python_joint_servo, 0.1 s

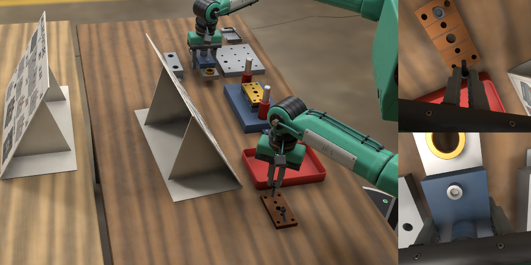R joints 91 26 -96 75 -88 85 -64, 701 -142 29, 0 0 -100, 92 39 0, 56. L joints 79 88 -77 123 90 -92 -68, 428 454 62, 0 0 -100, 98 -22 0, 11. Torso joints 523. Camera 508 1461 958, 9 -79 -61, -99 -16 5
right.servo_j([1.594, 0.457, -1.669, 1.317, -1.533, 1.483, -1.117])
right.gripper.move(0.056)
left.servo_j([1.372, 1.529, -1.336, 2.140, 1.577, -1.598, -1.180])
left.gripper.move(0.011)
torso.move(0.523)

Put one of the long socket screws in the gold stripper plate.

right.servo_j([1.603, 0.459, -1.664, 1.323, -1.529, 1.492, -1.114])
right.gripper.move(0.046)
left.servo_j([1.391, 1.541, -1.312, 2.149, 1.602, -1.630, -1.182])
left.gripper.move(0.000)
